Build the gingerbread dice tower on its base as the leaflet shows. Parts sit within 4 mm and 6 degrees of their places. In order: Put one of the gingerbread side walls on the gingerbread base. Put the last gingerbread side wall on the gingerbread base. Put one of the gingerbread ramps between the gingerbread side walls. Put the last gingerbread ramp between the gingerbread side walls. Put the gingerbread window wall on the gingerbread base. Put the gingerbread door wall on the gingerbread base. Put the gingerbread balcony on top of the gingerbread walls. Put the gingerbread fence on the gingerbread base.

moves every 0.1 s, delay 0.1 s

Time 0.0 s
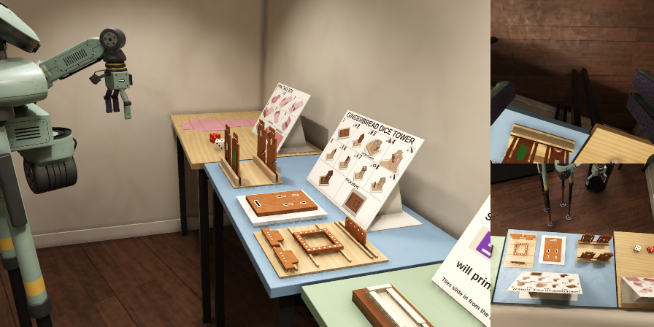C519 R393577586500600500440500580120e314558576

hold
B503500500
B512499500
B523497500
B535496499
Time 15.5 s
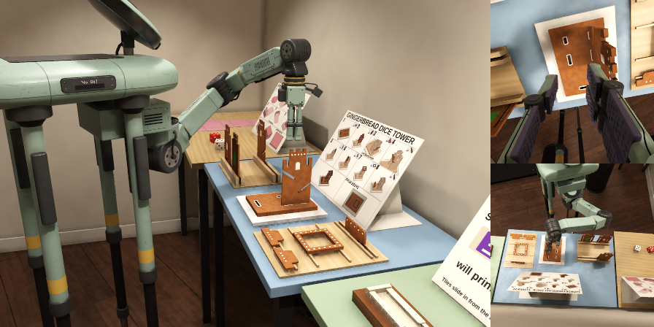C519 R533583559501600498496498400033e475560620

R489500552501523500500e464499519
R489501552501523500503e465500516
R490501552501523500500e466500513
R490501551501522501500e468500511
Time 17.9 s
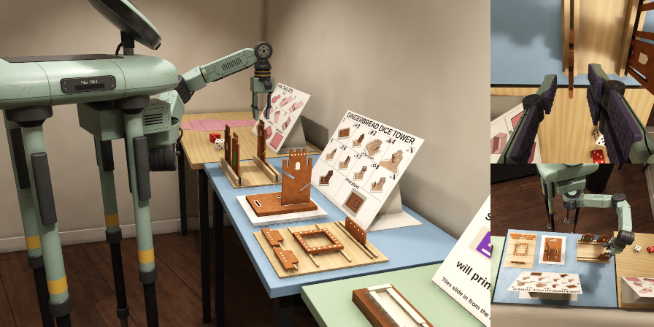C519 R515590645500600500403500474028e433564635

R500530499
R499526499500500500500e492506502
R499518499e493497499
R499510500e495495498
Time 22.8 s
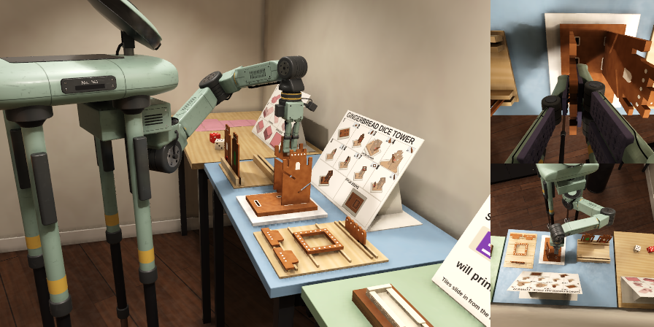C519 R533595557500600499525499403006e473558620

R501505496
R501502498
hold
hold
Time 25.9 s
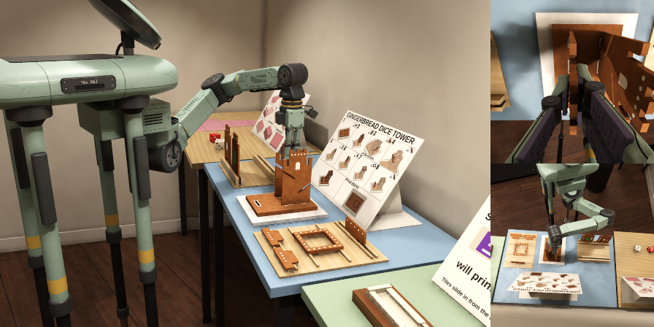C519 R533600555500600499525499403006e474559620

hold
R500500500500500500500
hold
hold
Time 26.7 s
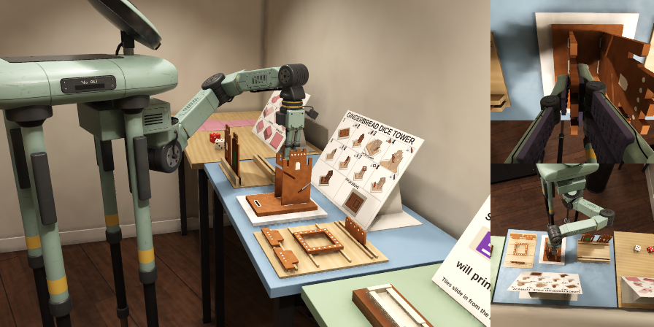C519 R533600555500600499525499403014e474559620

hold
hold
hold
hold
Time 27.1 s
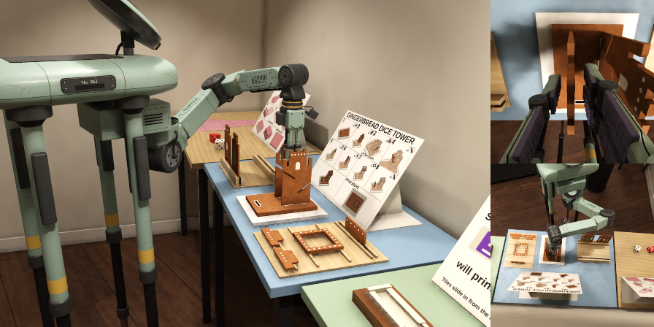C519 R533600555500600499525499403026e474559620

hold
R500493500499500499500
R499483501499500499503
R499469502
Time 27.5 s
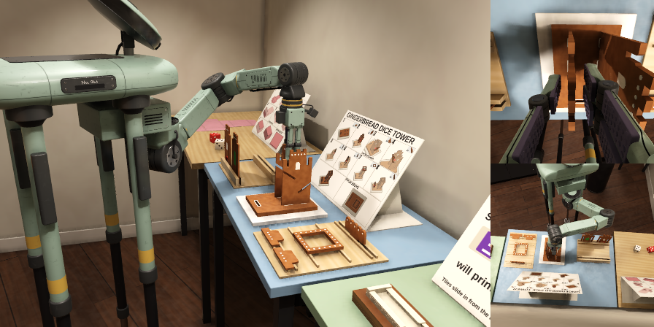C519 R533597555501600498525498403026e473558620

R499459500500500500512
R501465487501500499500
R502477473502500497520e514489483
R503489459502500494500e526499481
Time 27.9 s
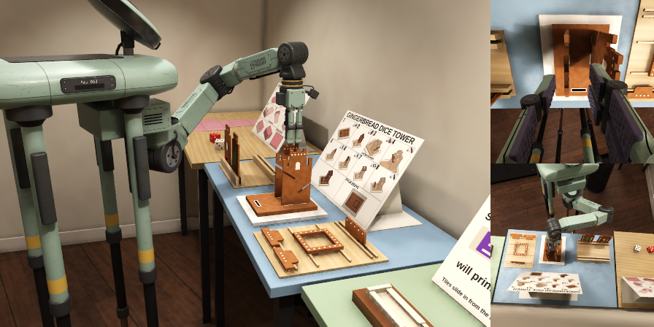C519 R533583550503600499525498403042e475551614

R504497452503500493524e530501478
R503503450503500492500e531502475
R502506450503499491517e529502473
R499511452503500490500e523498474
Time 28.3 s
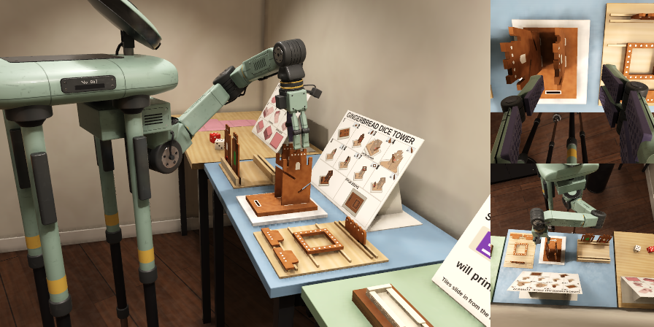C519 R534583528515599504526500403071e488552603

R495515453503500488508e523502474
R489520455503500486500e521502474
R486525456504500484507e523505471
R485526459504500484500e521502467
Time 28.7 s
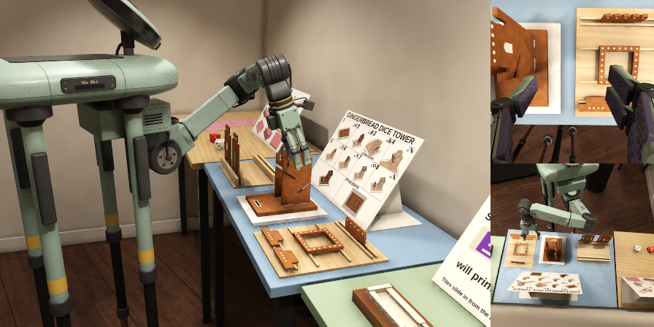C519 R530592508536593510526500403082e498552590

R485525461504500484507e522505462
R486524460504500484500e519499455
R487523458504501484507e516497448
R486523459504501484500e512496442
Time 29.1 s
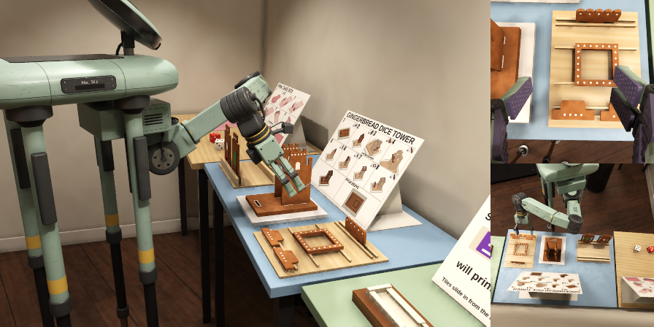C519 R524603490557581515526500403092e506552570

R485524460504500484507e510500438
R489525462503500486500e508506441
R495527464500501489500
R507530471496501495500
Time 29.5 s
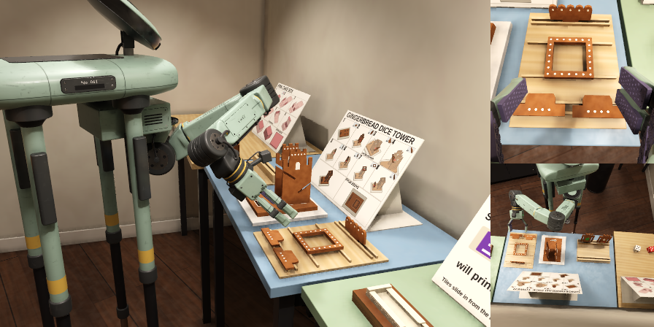C519 R519614474573566518526498403099e509554544

R517531478492501501500
R520529485491501504500
R517523490493501503500
R510517493496501502500
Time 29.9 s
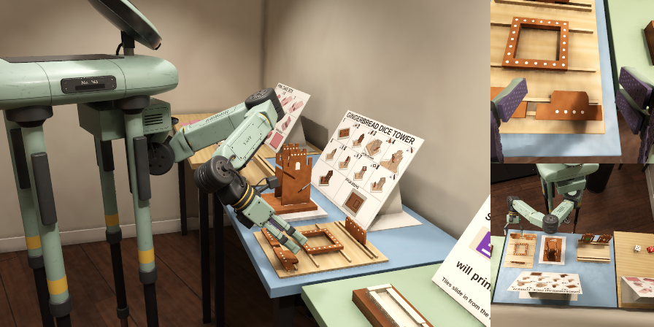C519 R526626465572569511525488404099e512562541

R503512496
R501506499
hold
hold
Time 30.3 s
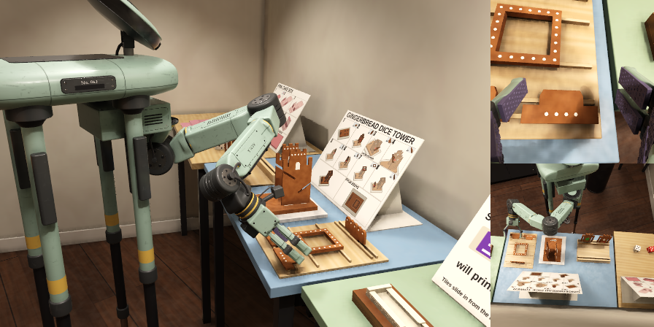C519 R527629464571570509525487404099e513564541

R500500500
hold
R500504498
R501507496500499501500
R501509495
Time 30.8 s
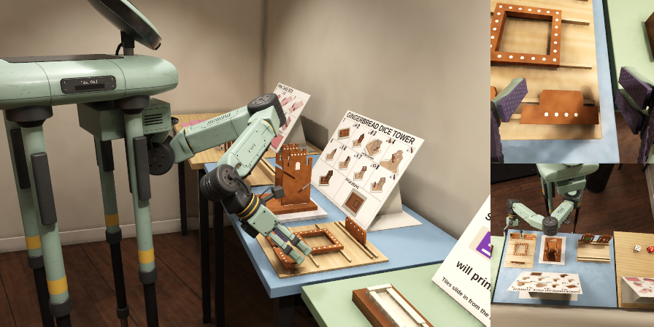C519 R527631464571570509525487404099e514565540

R500509495
R500506495
R502503496
R502502495
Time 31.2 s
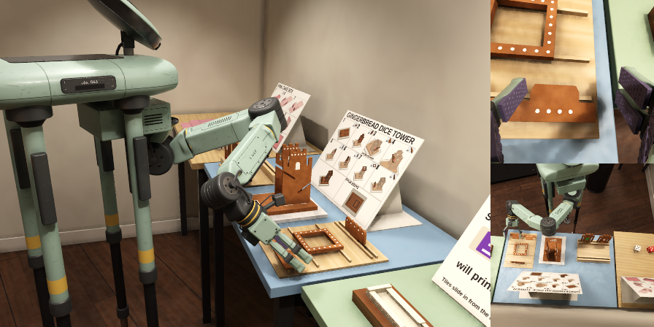C519 R527634462570570510526488404099e514567537

R502501495
R500498497
R498495500501500499500
R494493503503499492500
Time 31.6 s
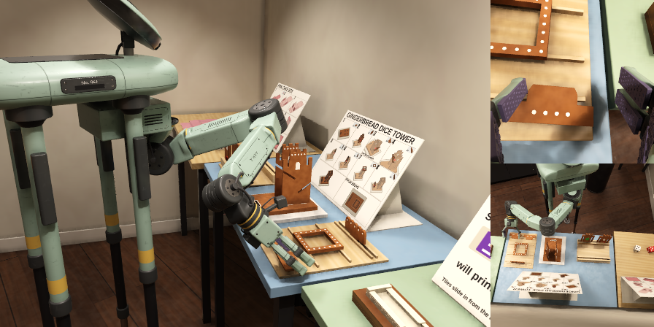C519 R528633460571570510526488404099e514567536

R490493505504499484500
R486492506505498478500
R484492506507497475500
R485495504506498479500e482489460
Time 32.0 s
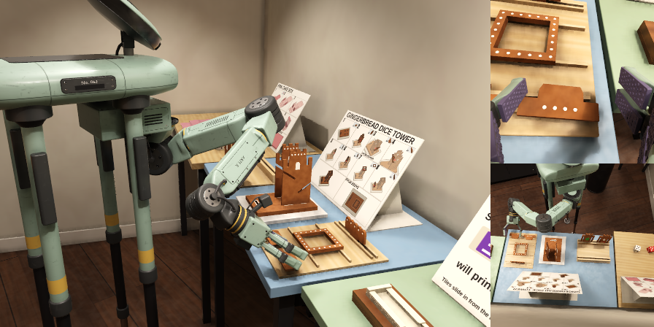C519 R523630463586549515525487404099e509564523

R487499503504499485500e477482464
R491502502502499492500e484488477
R494504500e492498488
hold
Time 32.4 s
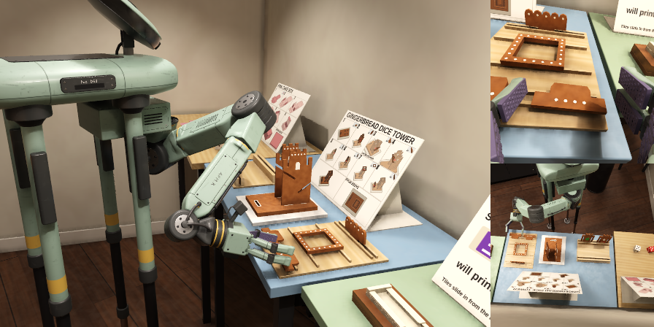C519 R518630464593530519524487404099e502559513

hold
R500500500
hold
hold
hold
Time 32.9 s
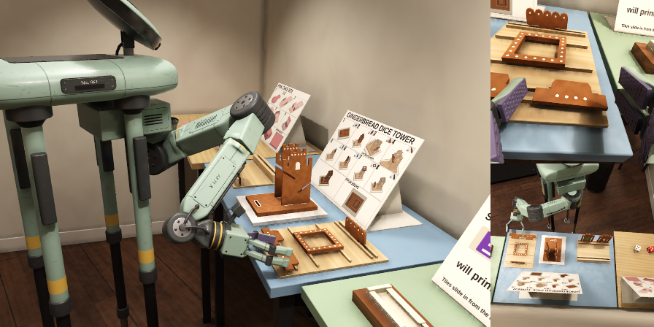C519 R518630464593531519524487404099e502559513

R503504500500501500500
R506507500500502500500
R507509501
R507509502
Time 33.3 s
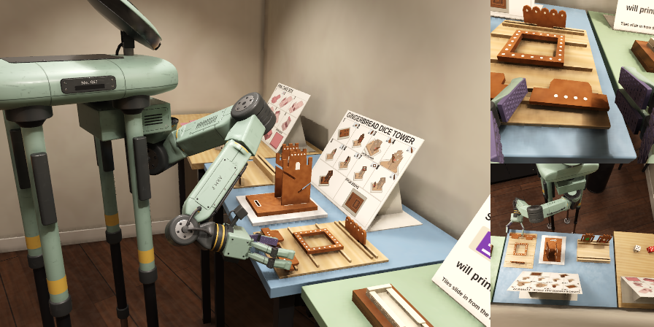C519 R520633464593531517522487403099e503560513

R507506502
R505504502
R502502501
hold
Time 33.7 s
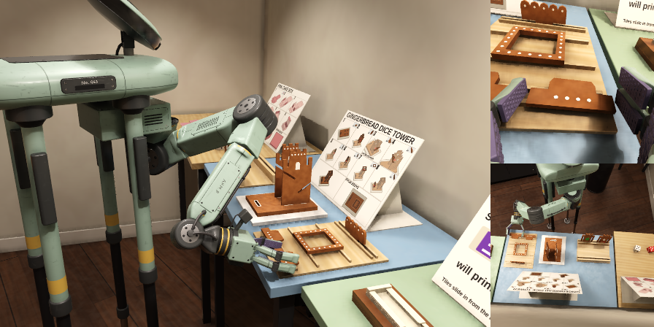C519 R522635464594531517522487403099e504561514

R500500500500500500487
hold
hold
hold
hold
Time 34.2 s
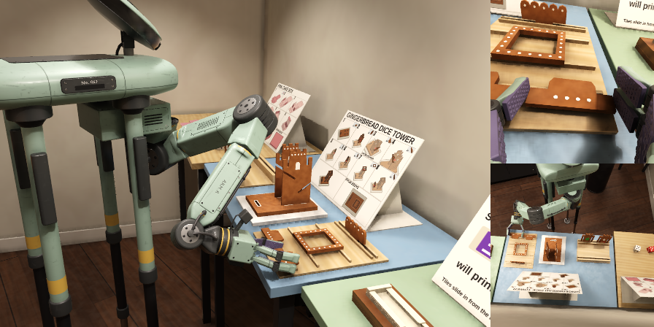C519 R522635464594531517522487403093e504561514

hold
hold
R500500500500500500490
hold
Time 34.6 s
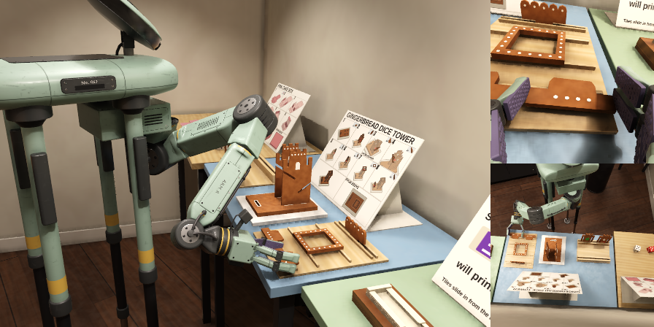C519 R522635464594531517522487403093e504561514

hold
hold
hold
R500492500
R501485501501502501500
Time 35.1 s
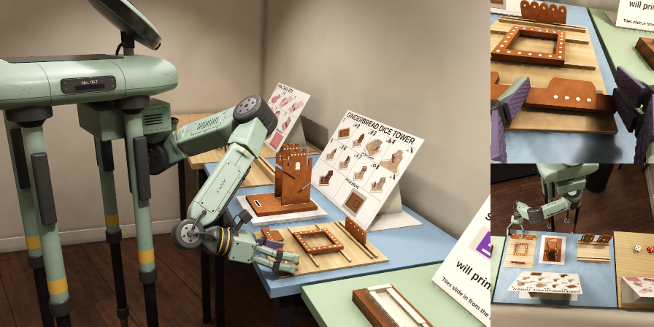C519 R522635464594531517522487403093e504561515

R503482504503507504500e505487526
R505483506505514509500e513492546
R508485508506520513500e518497566
R509488510507524515500e518506580
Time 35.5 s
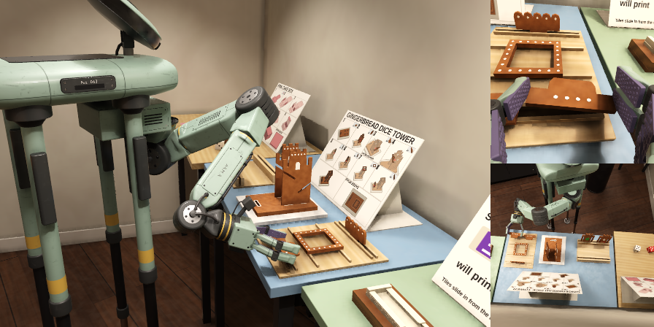C519 R523627466592540505508494400093e509557533

R509489510508526516500e515519587
R509489510509527517500e511533588
R510489510508527516500e501533579
R511488511508527516500e491522569
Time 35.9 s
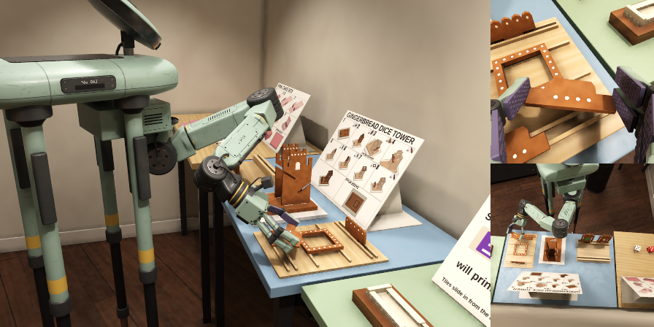C519 R527622470575562479469505405093e513568570

R511488512509527515500
R511487512509528514500
R512486512509528513500
R513484512509528512500
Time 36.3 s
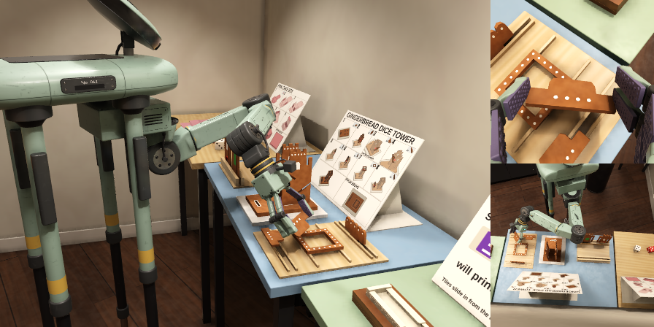C519 R532617476548580463433507426093e508572589

R515482514510528511500e500511507
R516482516511528508500e504510499
R518481518511530506500e506506492
R518481518511530504500e507500486
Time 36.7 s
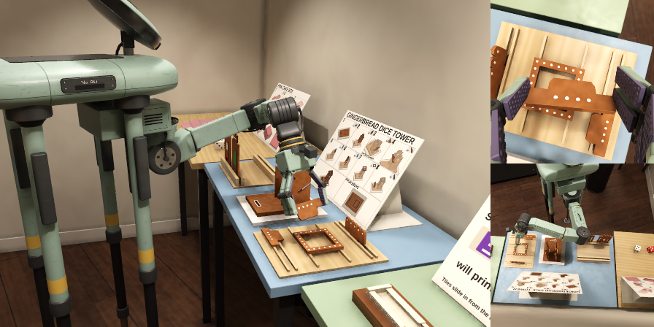C519 R538609482519591462407504463093e509577590

R519480519510531503500e506492483
R520481519509531502500e504489484
R519483522507531501500e505492484
R518486524505531501500e506498485
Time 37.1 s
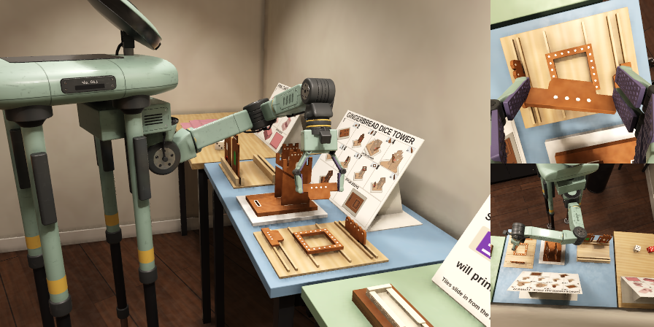C519 R547600491499596470400501509093e511574584

R519488527503532501500e503494488
R520490530501533500500e501491491
R517494533500532500500e498490496
R515498535499532501500e498490497
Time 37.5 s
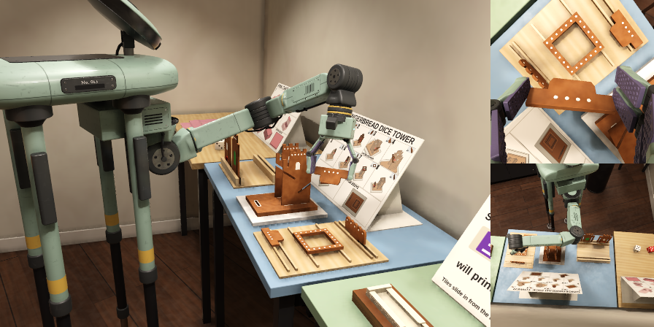C519 R556595503484596477417500556093e512571580

R514502538498531503500e497491498
R513507542498531504500e499496498
R510514544498529505500e497492500
R505519545498526507500e493483501
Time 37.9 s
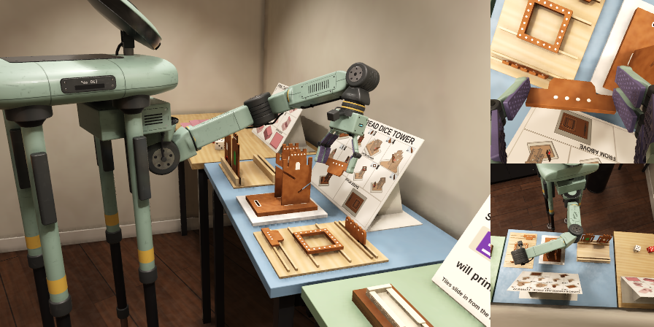C519 R562596520470594484451499587093e511568580

R499519543499518508500e491481503
R494518539500510508500e491485505
R487516539501502510500e489488512
R482514537502496511500e488491516
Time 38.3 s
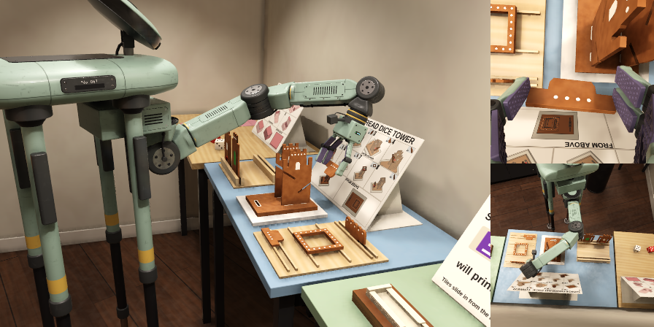C519 R561605538455589491473496596093e506561583

R482512530502494509500e490494516
R485511521502495508500e492498512
R488509510501498506500e497502508
R490507503500500504500e498505508
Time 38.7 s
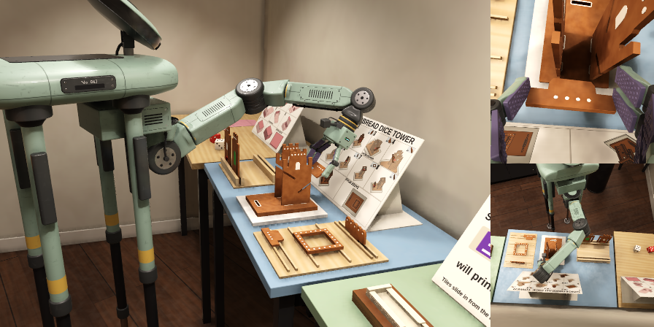C519 R553610550444582489467490594093e503560589

R494504500e499503505
R498501500500500501500
hold
hold
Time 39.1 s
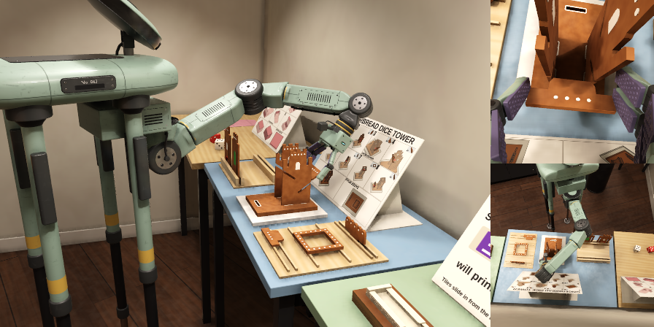C519 R551611550442581489467489594093e503561590

hold
hold
R500501500
R498502500499500501500
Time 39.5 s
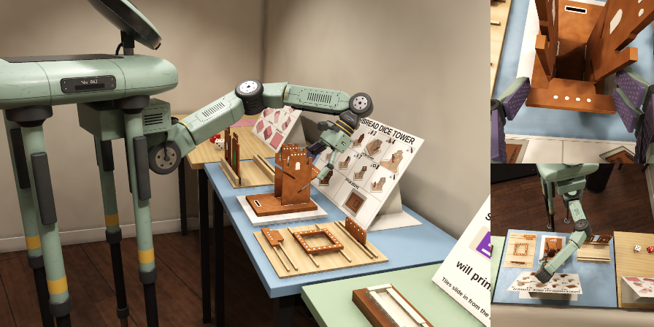C519 R551611550442581489467489594093e503561590

R497503500498499502500
R496503500498499502500
R496504500
R496504499
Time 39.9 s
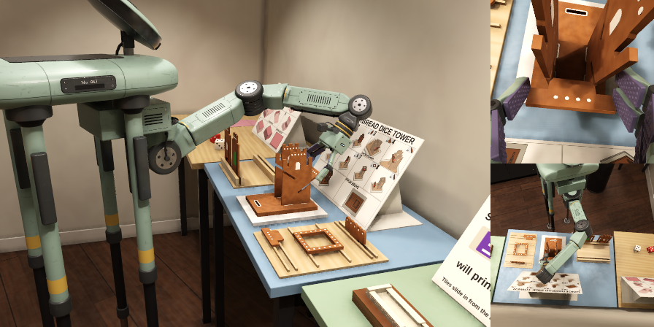C519 R550613551440579487466490594093e502562592

R495503499
R496503499
R496503498
R496504498
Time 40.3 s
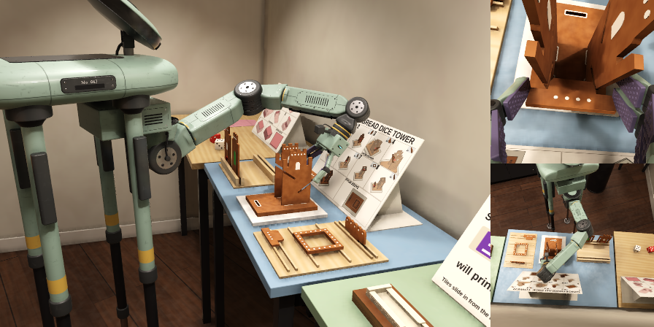C519 R548614550440579487467490594093e501562594

R497503498
R497502498
R497502499
R496502499
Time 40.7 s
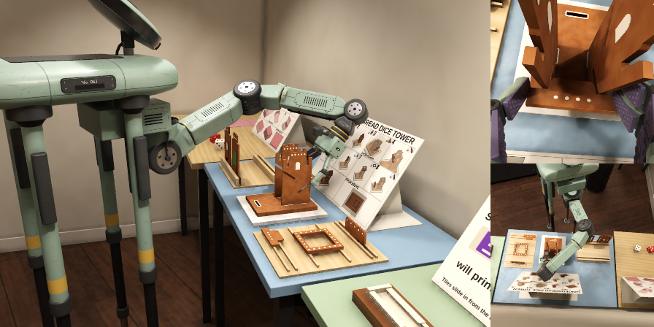C519 R546616549440579487467490594093e501562595

R495502499
R495502500
R496503500
R496503498
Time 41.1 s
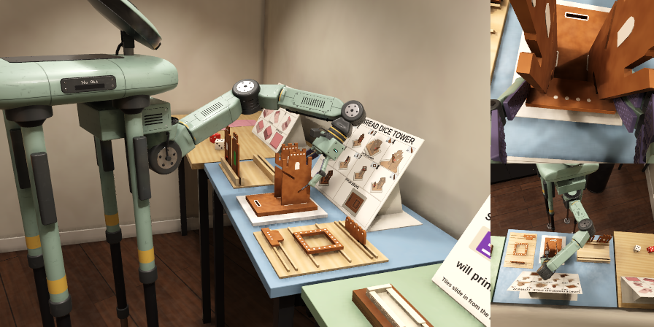C519 R544617549440579487467490594093e500561596

R497502498
hold
hold
R500500500500500500514
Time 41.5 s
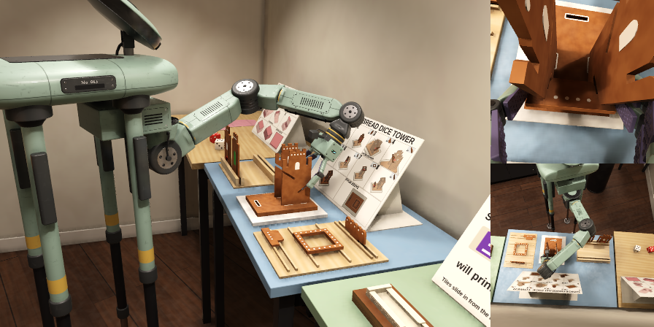C519 R544617549440579487467490594093e499561596

R500500500500500500512
hold
hold
hold
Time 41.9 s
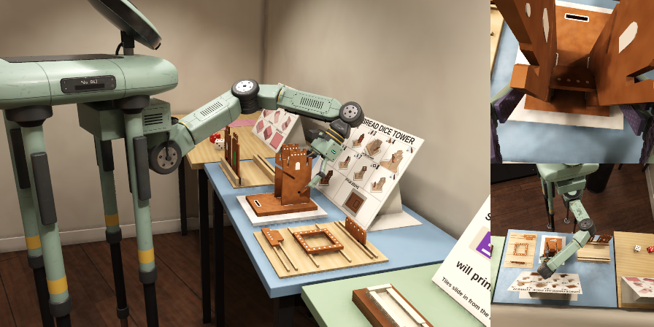C519 R543617549440579487467490594105e499561596

hold
hold
hold
R506495502501500499500e502496494
R513489503501500498500e504495490
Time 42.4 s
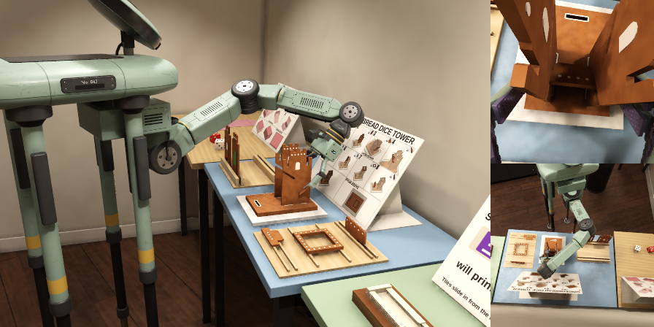C519 R544617549441580487466490594105e500561596

R521484505501500497500
R527482506501500496500
R528483494500503493500
R526484480499505490500
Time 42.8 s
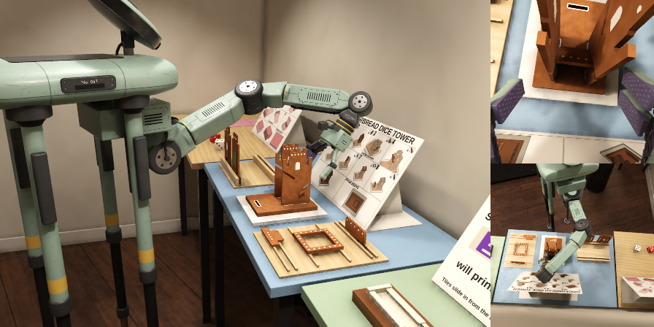C519 R555609549446584488467492594105e504561588

R521484467499506489500
R516482459499504488500e504487475
R510481454500497488500
R505481453501488490500e498489490
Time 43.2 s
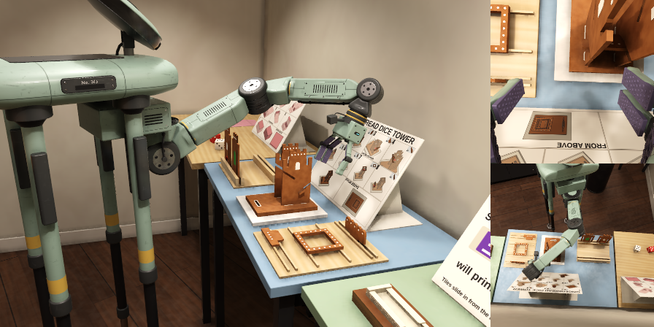C519 R562602532461591489469498595105e506556578

R499482452502479492500e499496499
R493484454503473493500e498500505
R488489457503470495500e498503509
R486494461502469496500e499506510
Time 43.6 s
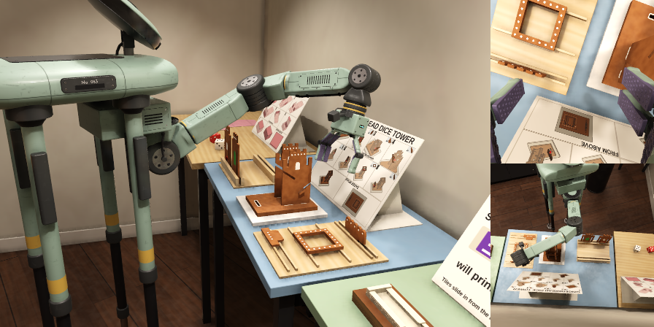C519 R559595512476595482436499577105e505555578

R486500465502469497500e501509510
R484504467501468498500e503513510
R483507472500468499500e504517512
R482509477499469499500e504521514
